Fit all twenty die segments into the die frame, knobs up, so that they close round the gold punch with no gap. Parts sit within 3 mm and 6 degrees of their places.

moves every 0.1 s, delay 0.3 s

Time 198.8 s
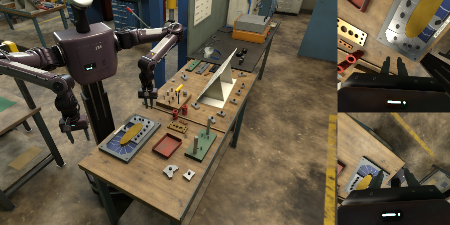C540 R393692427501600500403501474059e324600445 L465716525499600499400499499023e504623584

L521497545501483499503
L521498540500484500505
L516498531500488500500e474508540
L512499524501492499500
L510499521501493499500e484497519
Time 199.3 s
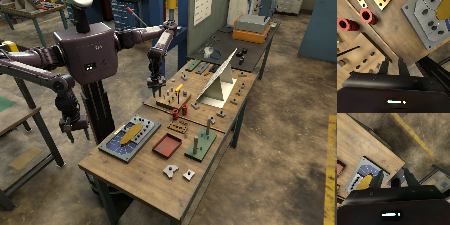C540 R393691427501600500403501474059e324600445 L476714550499600499405499468027e490633621

L509499521501492500500
L513498528500490500500e475493524
L521498539500486500504e466485529
Re501503501 L524499547500484500500e463478527
L525500547500483499500e466472520
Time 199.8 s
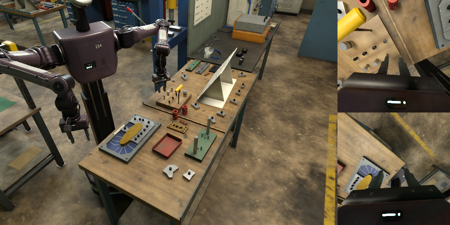C540 R393692427500600500403500474059e324599444 L483714563500600499412499452027e477632635

L525499547501483500500e471470512
Re502498500 L526498546500484500500
L524499546500483499500
L521501546500483499500e482494507
L520503548500483500500
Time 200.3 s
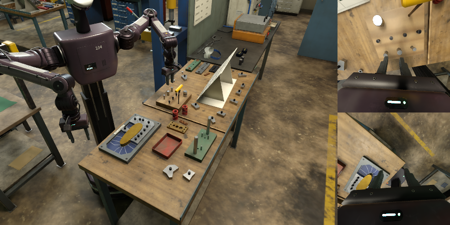C540 R393691427500600500403501474059e324600445 L498714589499600500432499427031e458617646

L521502549500483500500
L520503549501483500500e494500501
L519504548501483500500
L518504548500483499500
L517504548500483499500e502503501
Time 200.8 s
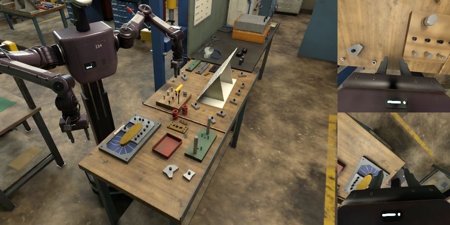C540 R393692427501600500403501474059e324599445 L510715616500600499459499409031e451615648

L516506549501483500500
L516507549501484500500
L515517541500486499500
L512532528500490499500e518519496
L507538514501495500500
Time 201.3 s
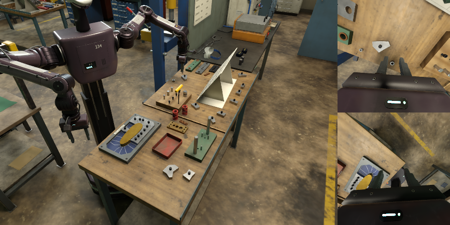C540 R393692427500600500403501474059e324599445 L520719643499600500491500400031e454616647

L503535503
L499526499
L498515499500500499500
L498507500
hold
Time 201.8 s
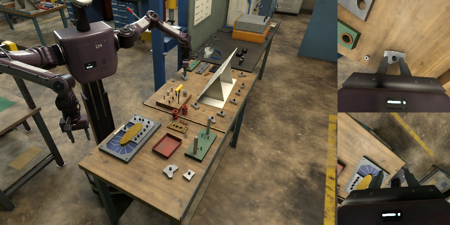C540 R394692427500600500403500474059e324599444 L524737651499600500501500400031e463624645

hold
hold
hold
hold
L498499499
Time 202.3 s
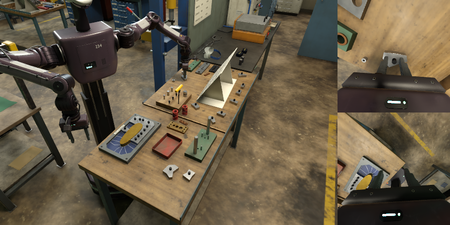C540 R393691427500600500403501474059e324599444 L524739651500600500501500400031e463625645

L498499498
hold
hold
L498500500500500500469
hold
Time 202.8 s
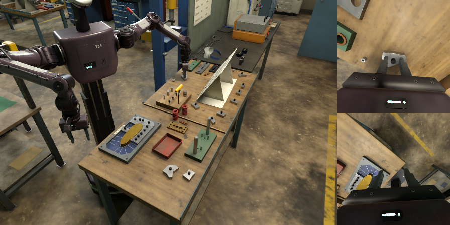C540 R393692427500600500403501474059e324599444 L524739650500600500501500400031e463625645

L499499500
hold
hold
hold
hold
hold
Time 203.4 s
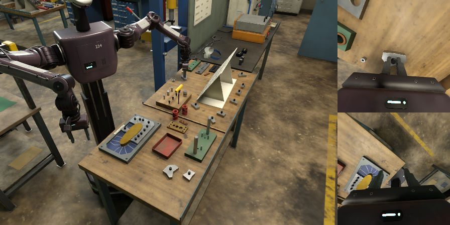C540 R393692427500600500403501474059e324599444 L524739650500600500501500400012e463625645

L499490500500503500500
L499480500500507500500e493493503
L498468499500512499500
L497459495500516499500
L494462487500518500500
L490471477500518500500
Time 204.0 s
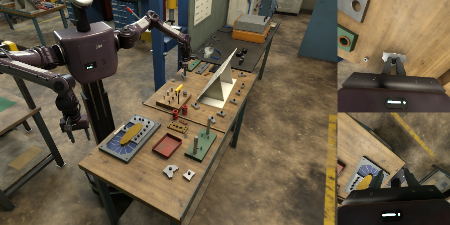C540 R394692427500600500403500474059e324599445 L524731650500600500490500401012e460622646

L486482465500517500500e489492503
L483489457500516500500
L481493453499516500500
L479494453499516501500
L477493453500515500500e499499500
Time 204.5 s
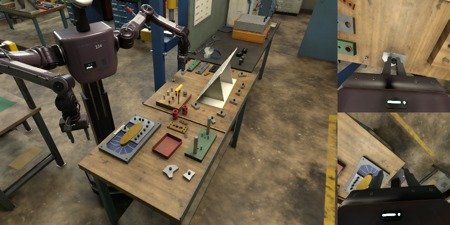C540 R393691427500600500403500474059e324599445 L518718635501600500458501409012e453614647

L476493454500516500500
L476495456499516500500
L477496456499516500500e509503497
L476496456500516500500
L476497456500516500500
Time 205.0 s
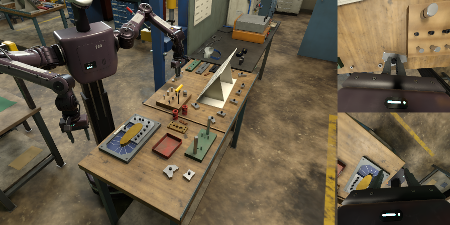C540 R393692427500600500403500474059e324599445 L507715609500600500432500427012e453612647

L475498455500516500500e523509492
L475499455500516500500
L475499456499516500500
L475498458500516501500
L475497457500516500500e538519476
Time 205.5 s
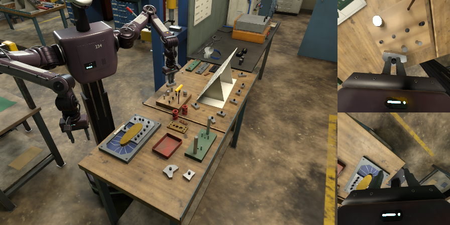C540 R393691427500600500403500474059e324599444 L494715583501600500413501451012e463615643

L475497455500516500500
L476497455499516500500
L477498457499515500500
L479499464500513500500
L481500471500511500500
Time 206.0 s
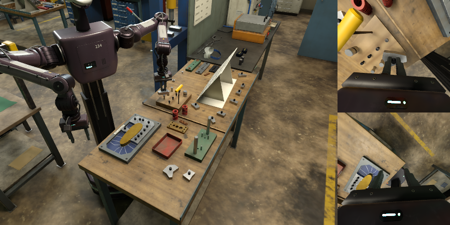C540 R393692427500600500403500474059e324599444 L481715559500600500402500481012e484625629

L482501474500510500500
L481502470500511500500e521512454
Re502502500 L479502461500514500500e522505441
L480501454500516500500e519496432
L481500452500516500500e512488430
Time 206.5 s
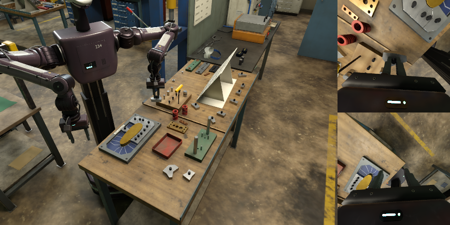C540 R393691427500600500403501474059e324598444 L471716541500600500400500503012e498634606

L480499452499516500500e504481432
L481499454499516500500e497477435
Re502502500 L481500455499516500500e490476438
L481501455499516500500
L481499455500516500500
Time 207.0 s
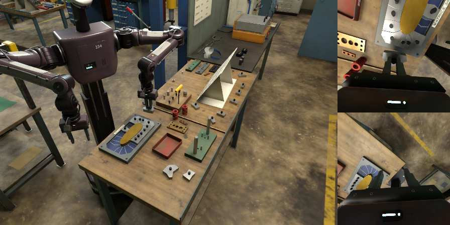C540 R393691427500600500403500474059e324597444 L461717514500600500406500534012e504626569

L480499453500516500500e478490449
L480502454499516500500e473486451
L481500454499516500500
L480500454499516500500
L480502455499516500500
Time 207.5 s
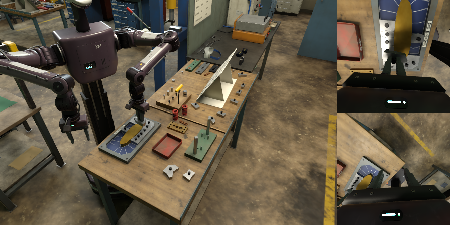C540 R393692427500600500403501474059e324599444 L451719488501600500421500561012e493620540

L480503455500516500500
L480504455500516500500
L483509465499515500500
L490515481499512500500
L497516494499509500500
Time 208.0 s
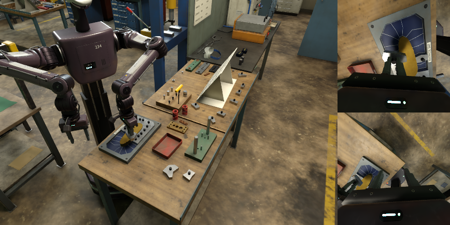C540 R393692427501600500403501474059e324599444 L440721461500600501444499583012e475621519

L500513501499506500500
L501507503
hold
hold
hold
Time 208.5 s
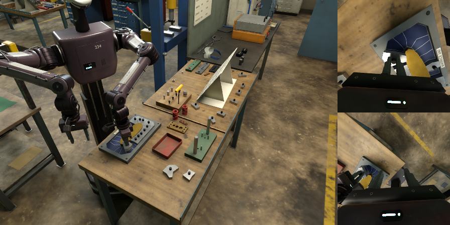C540 R393692427501600500403501474059e324599444 L437729456501600500457500590012e469625514

L500498502
hold
hold
L502498503
L502498504
hold
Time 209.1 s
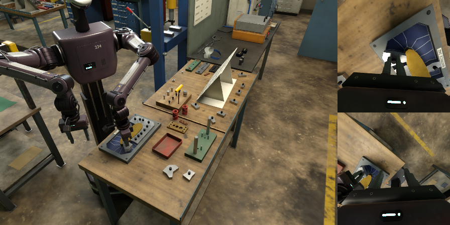C540 R393692427501600500403501474059e324599444 L437729456501600500457500590012e469625514

hold
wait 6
L501499502
L503499502500500501500
L504500502
L503501502
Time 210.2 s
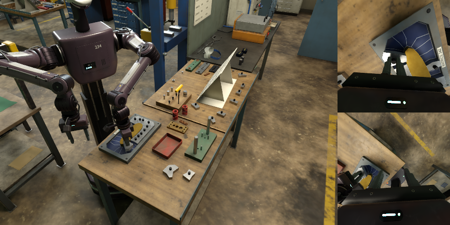C540 R393692427501600500403501474059e324599444 L438729456501600500457500590012e469625514

L502503502
L501503501
L499502502
L499501503
L499500503
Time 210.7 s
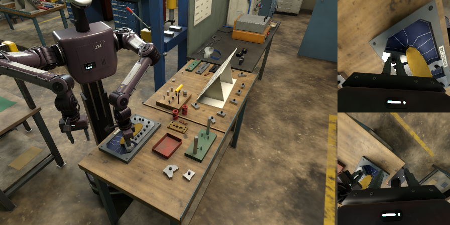C540 R393692427501600500403501474059e324599444 L439731456500600500457500590012e470626515

L500500502
L500500502
L500501502
L500503502
L501503502
